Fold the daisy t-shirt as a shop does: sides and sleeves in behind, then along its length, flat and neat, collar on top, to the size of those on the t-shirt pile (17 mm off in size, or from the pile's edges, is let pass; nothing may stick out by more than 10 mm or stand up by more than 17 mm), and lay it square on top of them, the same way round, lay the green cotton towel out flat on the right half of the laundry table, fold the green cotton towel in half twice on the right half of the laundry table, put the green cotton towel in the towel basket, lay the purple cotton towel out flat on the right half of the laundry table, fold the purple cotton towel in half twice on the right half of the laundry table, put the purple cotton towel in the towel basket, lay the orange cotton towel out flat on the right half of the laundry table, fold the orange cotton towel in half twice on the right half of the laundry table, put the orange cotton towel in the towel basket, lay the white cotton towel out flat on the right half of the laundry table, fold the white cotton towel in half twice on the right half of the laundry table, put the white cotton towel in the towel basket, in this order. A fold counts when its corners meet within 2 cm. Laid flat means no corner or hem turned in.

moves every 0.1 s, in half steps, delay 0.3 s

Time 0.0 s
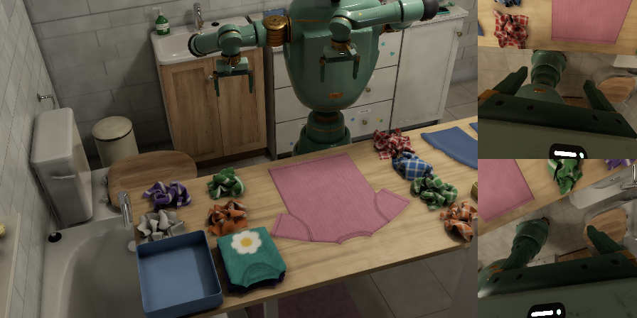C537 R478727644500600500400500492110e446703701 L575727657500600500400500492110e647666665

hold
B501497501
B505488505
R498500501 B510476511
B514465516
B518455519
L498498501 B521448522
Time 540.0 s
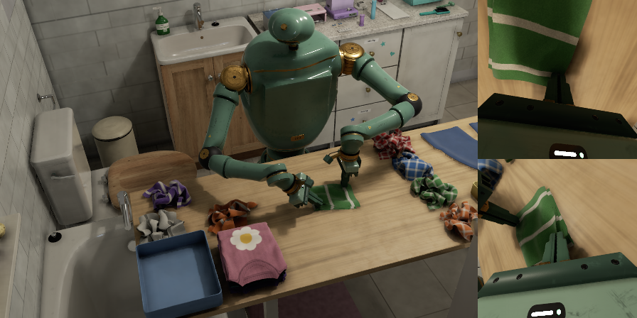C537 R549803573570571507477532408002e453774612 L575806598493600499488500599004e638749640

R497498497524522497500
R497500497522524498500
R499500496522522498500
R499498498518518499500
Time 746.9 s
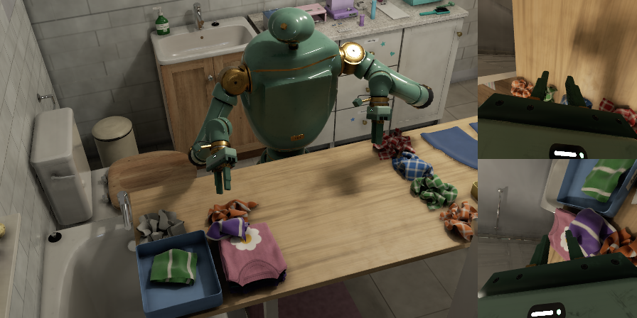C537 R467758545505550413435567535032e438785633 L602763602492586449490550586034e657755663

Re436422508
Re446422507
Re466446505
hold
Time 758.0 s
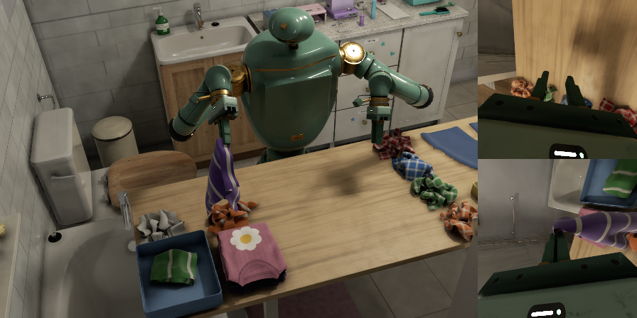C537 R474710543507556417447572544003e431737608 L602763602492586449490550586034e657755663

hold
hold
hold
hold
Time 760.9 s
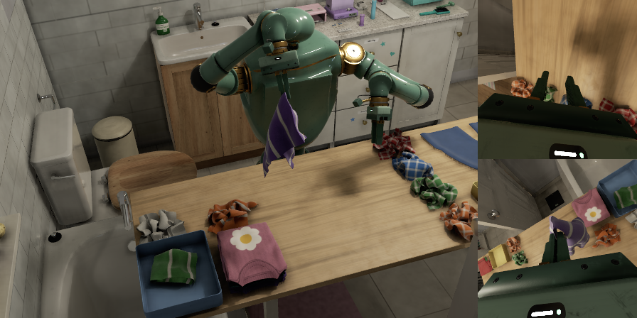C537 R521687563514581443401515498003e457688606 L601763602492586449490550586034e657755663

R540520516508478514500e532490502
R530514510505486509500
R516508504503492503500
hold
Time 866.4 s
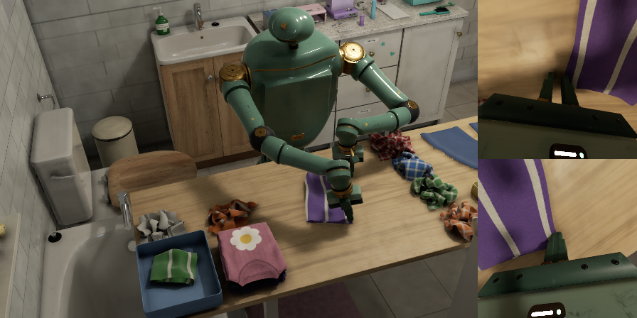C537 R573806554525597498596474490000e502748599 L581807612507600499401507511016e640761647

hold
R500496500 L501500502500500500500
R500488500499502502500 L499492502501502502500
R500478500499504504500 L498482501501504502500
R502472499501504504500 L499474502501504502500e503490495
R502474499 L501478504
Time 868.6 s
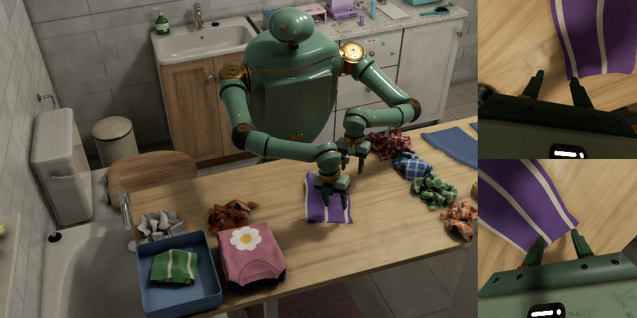C537 R560794559517598496583483447052e486740594 L583795605500600495416503554052e641759646

R478496527507538504500 L502498479497536503500
R485496527507536502500 L500500479499536502500e482524501
R489498526506536500500 L498500478499536502500
R489500528508536498500 L493502475499536504500
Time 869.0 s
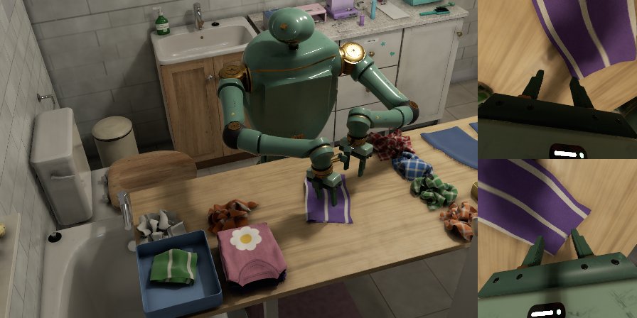C537 R553793565513599497563489423052e478737593 L583793599495600492436503577052e639762646

R490502530508536498500 L491502474499536504500
R488504532506536498500 L486502473501536504500e479498483
R490504532506536498500 L480504472501536502500e476496480
R490508532506536498500 L477504471499538502500
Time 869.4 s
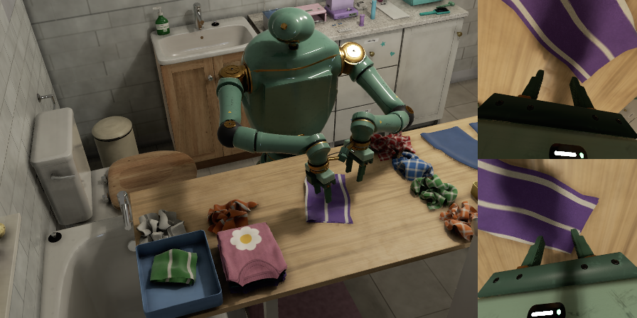C537 R551793570513599498543492410052e475736593 L582793595491599494456501590052e635766646

R490510532508536498500 L479506470499538504500
R489512534508536498500 L479508469499536504500
R488510532506536498500 L477512469499534504500
R491508527504528499500 L480512474499528502500e469500486
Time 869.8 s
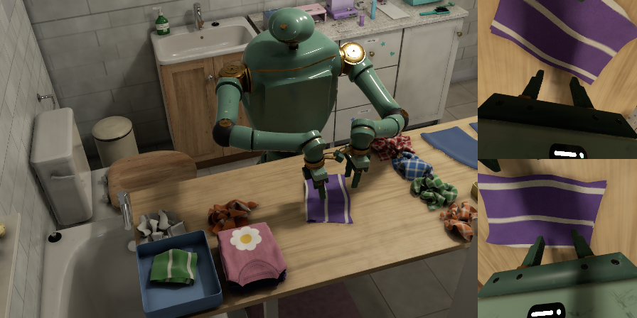C537 R549794577514599498516496401052e471735593 L578794588487599498483500599052e629766642

R493506521504520499500 L487508483498520501500e483494490
L493504491498510501500e492496494
R499500504
hold
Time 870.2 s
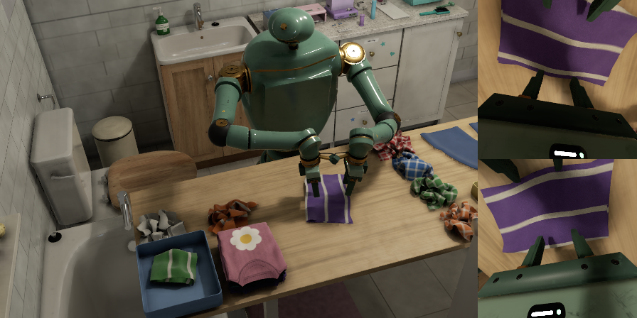C537 R547797583515599498493499400052e467734593 L574797582485599502506499600052e621767638

hold
hold
R502506501 L501506502
R502514501 L499516502
R502524501 L498526501500498500500
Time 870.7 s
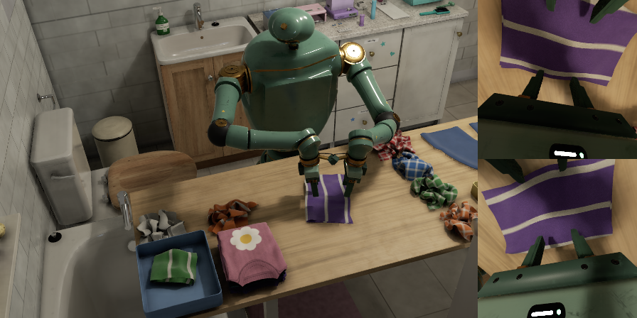C537 R546797584515599499491500400052e467734593 L573797582484599502509500600052e620767638

R504530501 L498532499
R502526501 L498526501
R501518502 L499518502
R499512502500500500500 L501510502
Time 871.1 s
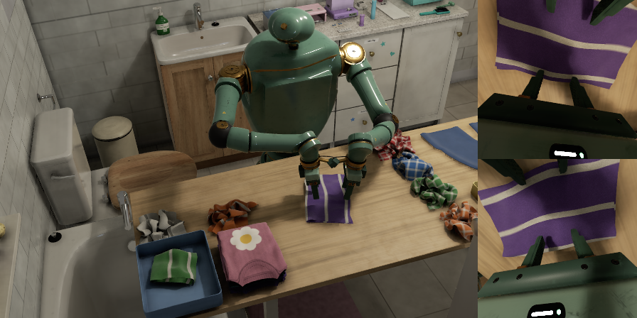C537 R547801584515599499491500400052e467736594 L573802582484599502508500600052e619769639

R501510502 L501510502
R501510502 L501510502
R501510502 L498508501
R501508502 L498504501
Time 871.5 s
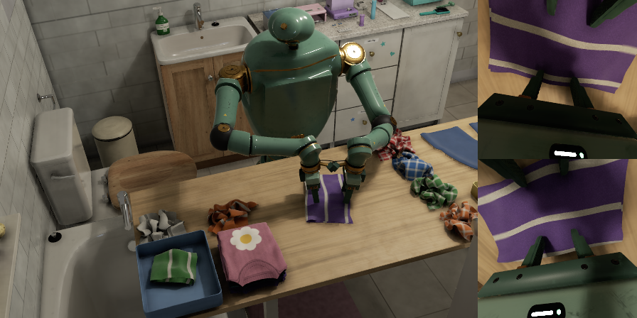C537 R547805584515599499491500400052e468739594 L573805582484599501508500600052e618771640

hold
R500502500 L500504500
hold
hold
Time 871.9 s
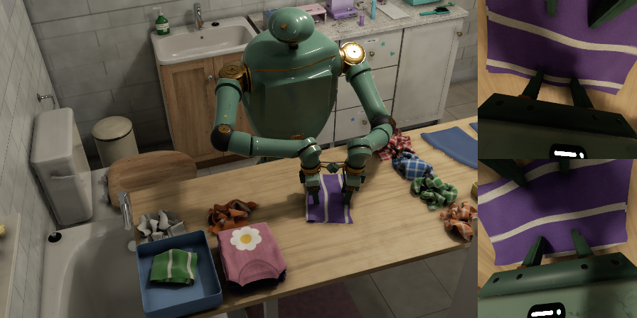C537 R547806584515599499491500400052e468740594 L573807582485599501508500600052e618772640

R500502500500500500496 L498504501500500500496
R500500500
R500498500500500500496 L500504500500500500496
hold
R500500500500500500496 L501504502500500500496
hold
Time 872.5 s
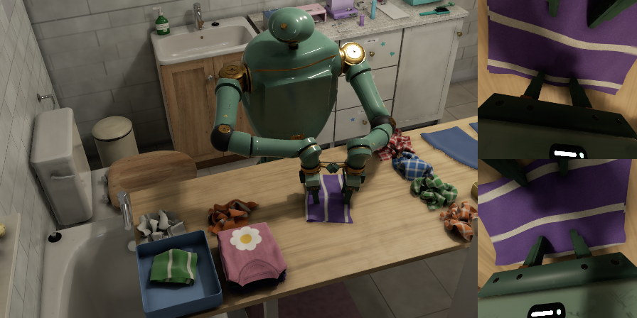C537 R547806584515599499491500400044e468740594 L573807582485599502508500600044e617772640

R500500500500500500496 L501504502500500500496
hold
R500500500500500500496 L500504500500500500496
hold
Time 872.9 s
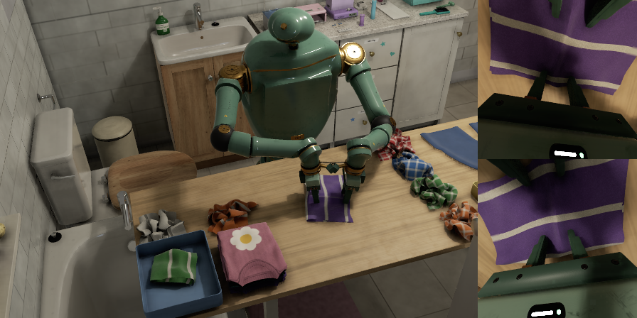C537 R547806584515599499491500400036e468740594 L573807582485599501508500600037e617772640

R500500500500500500496 L501504502500498500496
hold
R500500500500500500496 L501504502500500500496
hold
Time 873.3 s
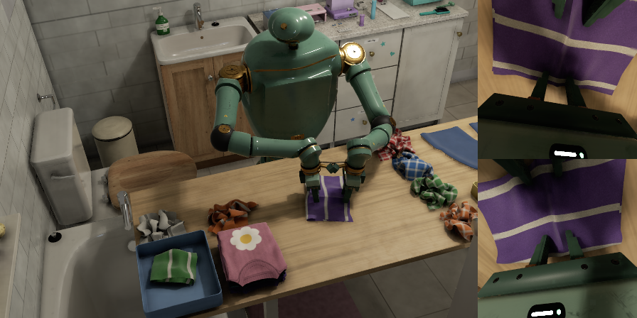C537 R547806584515599499491500400029e468740594 L573807582485599501508500600030e617772640

R501500502500500500496 L500504500500500500496
hold
R500500500500500500496 L500504500500500500496
hold
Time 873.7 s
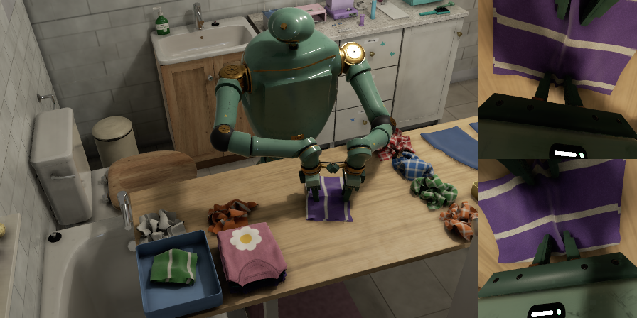C537 R547806584515599499491500400021e468740594 L573807582485599501508500600022e618772640

R500500500500500500496 L500504500500500500496
hold
R500500500500500500497 L501504502500500500496
hold
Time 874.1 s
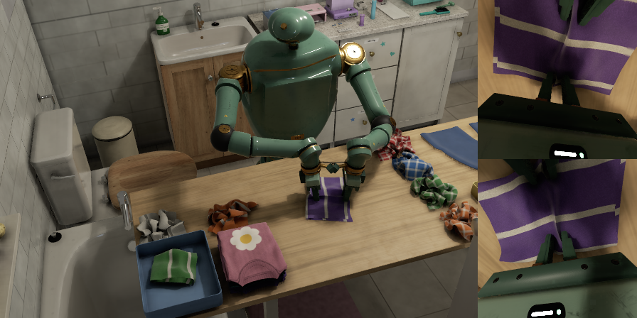C537 R548806584515599499491500400014e468740594 L573807582485599501508500600015e618772640

R500500500500500500497 L499504502500500500497
hold
R498500501500500500497 L500504500500500500497
hold
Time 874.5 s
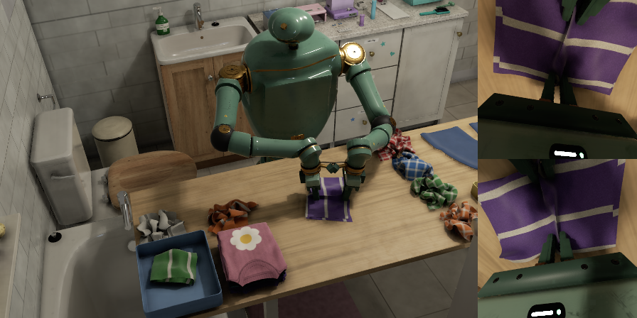C537 R548806584515599499491500400006e468740594 L573807582485599501508500600007e618772640

R500500500
hold
hold
R500500500500500500506
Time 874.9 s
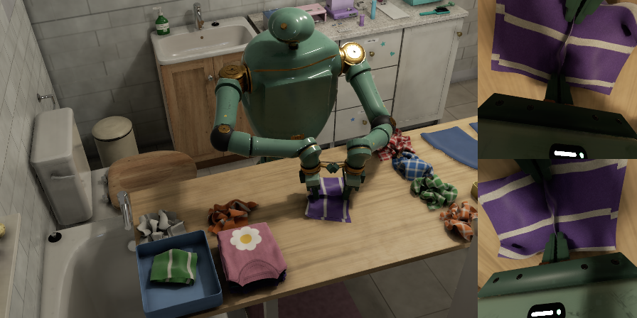C537 R547806584515599499491500400002e468740594 L573807582485599501508500600003e618772640

hold
R498500501500500500520 L501504502500500500519
hold
R500500500500500500497 L500502500
R501500502500500500490
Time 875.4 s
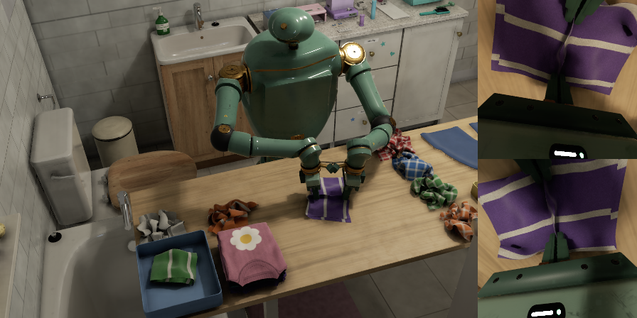C537 R548806584515599499491500400002e468740594 L573807582485599501508500600003e618772640

hold
R500498500500500500509
hold
R500500500
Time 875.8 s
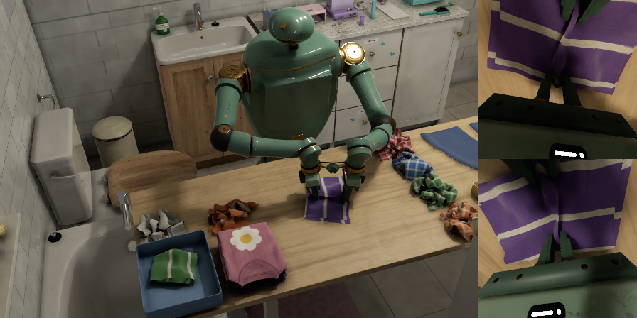C537 R547806584515599499491500400012e468740594 L573807582485599501508500600022e618772640

hold
hold
R500500500500500500516 L501502502500500500516
hold
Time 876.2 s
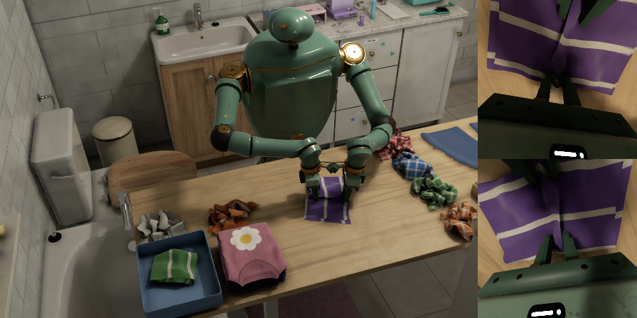C537 R547806584515599499491500400021e468740594 L573807582485599501508500600022e618772640

hold
hold
hold
hold
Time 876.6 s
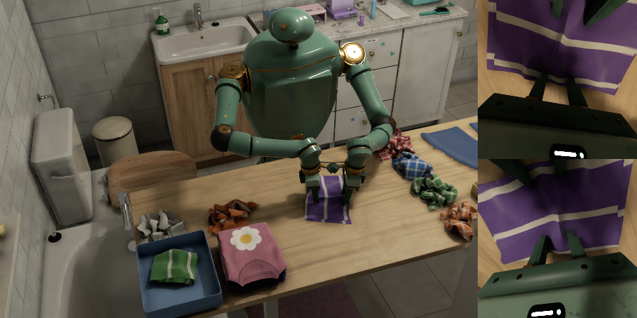C537 R547806584515599499491500400037e468740594 L573807582485599501508500600038e618772640

R501498502500500500516 L500502500500500500516
hold
R500500500
hold
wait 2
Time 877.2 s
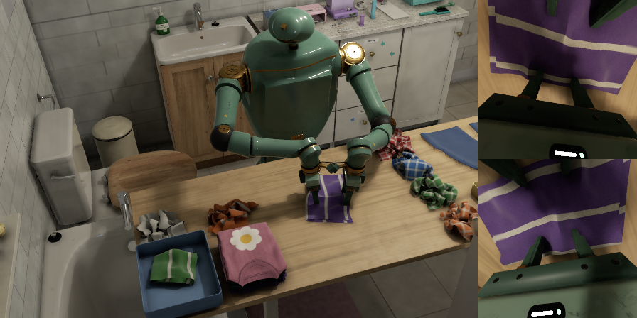C537 R547806584515599499491500400053e468740594 L573807582485599501508500600054e618772640

R500500500500500500496 L499502502500500500496
hold
R501500502500500500496 L501502502500500500496
R499498502500500500496
R498498501500500500496 L500502500501498502496
R500500500500500500496
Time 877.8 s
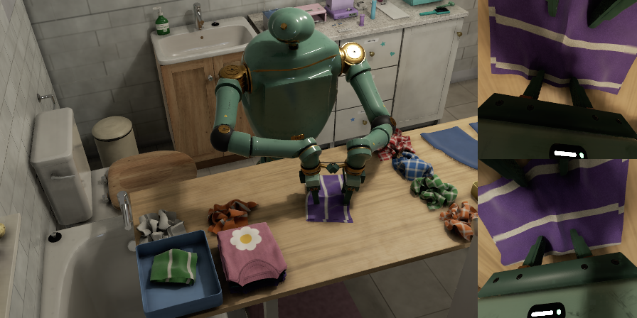C537 R547806584515599499491500400049e468740594 L573807582485599501508500600050e618772640

R500500500500500500496 L501502502500500500496
R500500500500500500496
R500500500500500500496 L501502502500500500496
R501500502500500500496
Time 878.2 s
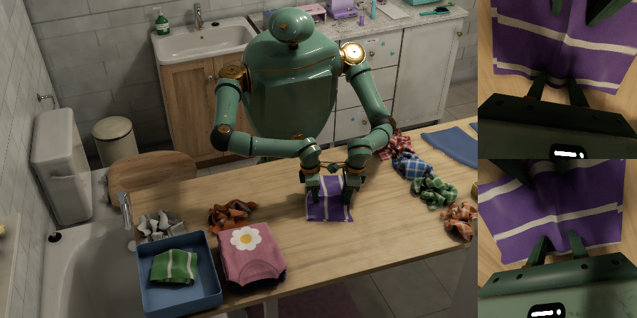C537 R547806584515599499491500400041e468740594 L573807582484599502508500600042e618772640

R501500502500500500496 L498502501500500500497
hold
hold
L501502502
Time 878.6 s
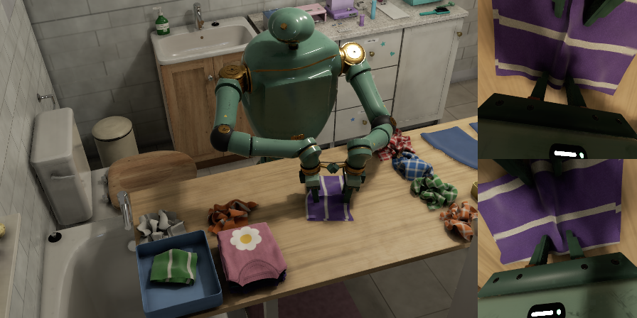C537 R547806584515599499491500400034e468740594 L573807582484599502508500600034e618772640

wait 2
L500502500500500500504
hold
L499502502500500500497
hold
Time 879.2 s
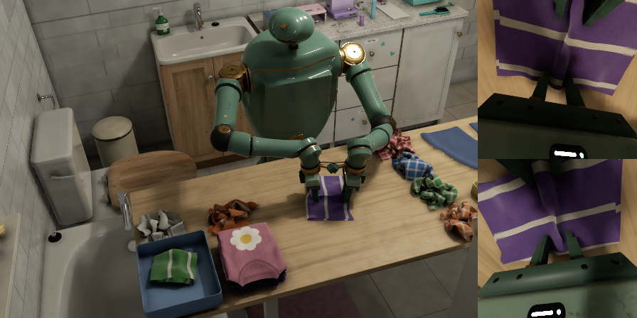C537 R547806584515599499491500400032e468740594 L573807582485599501508500600031e618772640

hold
hold
hold
hold
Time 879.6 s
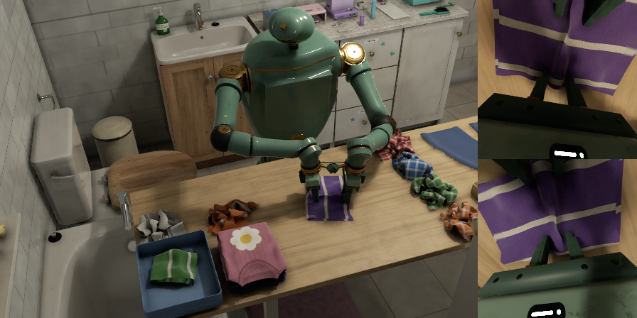C537 R547806584515599499491500400032e468740594 L573807582485599501508500600035e618772640

L500502500
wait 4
R500498500500500500496 L501502502500500500496
hold
R501500502500500500496 L500502500500500500496
R501500502
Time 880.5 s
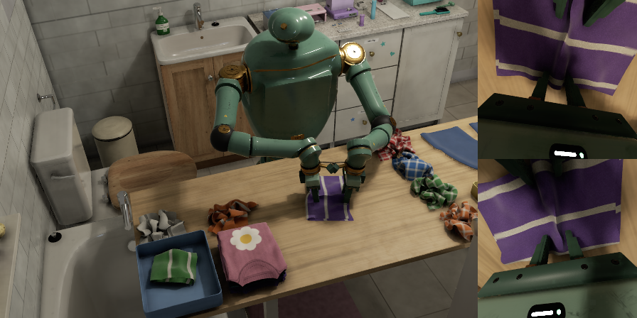C537 R547806584515599499491500400032e468740594 L573807582485599502508500600032e618772640

R501500502500500500496 L500502500500500500496
hold
R500498500500500500496 L501502502500500500496
hold
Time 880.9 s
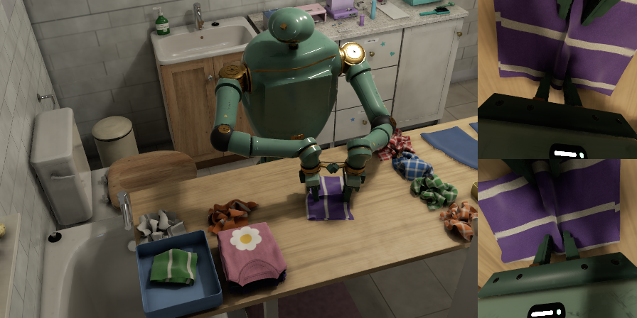C537 R547806584515599499491500400024e468740594 L573807582485599502508500600024e618772640

L499502502500500500497
hold
hold
hold
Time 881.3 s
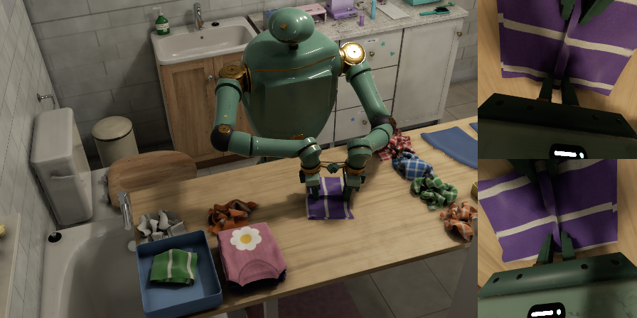C537 R547806584515599499491500400016e468740594 L573807582485599502508500600017e618772640

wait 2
R500500500500500500496 L500502500500500500496
hold
R501498502500500500497 L499502502500500500505
L499502502
R500500500500500500497
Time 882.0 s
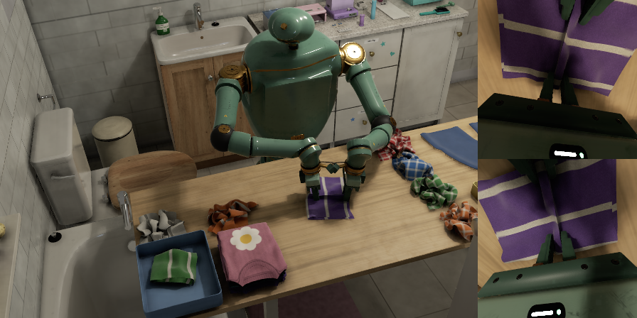C537 R547806584515599499491500400012e468740594 L573807581485599501508500600014e618772640

R500500500
R500500500500500500497
hold
hold
